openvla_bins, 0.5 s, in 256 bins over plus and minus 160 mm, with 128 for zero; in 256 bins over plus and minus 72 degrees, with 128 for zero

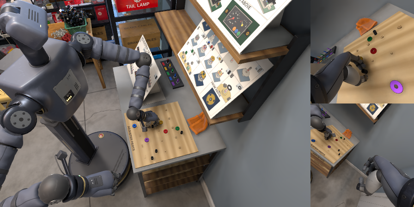R -173 295 689, 1 58 81, 93 -31 21, 11, tips 17 28 107, 17 66 108, 6 43 74, -10 40 66, -21 39 60. L -18 139 1198, 0 58 81, -88 38 -27, 23, tips 15 -28 125, 24 -67 125, 6 -66 125, -10 -41 66, -21 -40 59. Base. Camera 1082, -1 -58 -81

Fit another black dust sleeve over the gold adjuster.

128 128 128 128 128 128 31 128 128 128 128 128 128 128 128 128 128 128 128 128 128 128 128 128 128 128 128 128 0 128 122 128 128 134 128 128 134 128 128 128 128 128 128 128 128 128 128
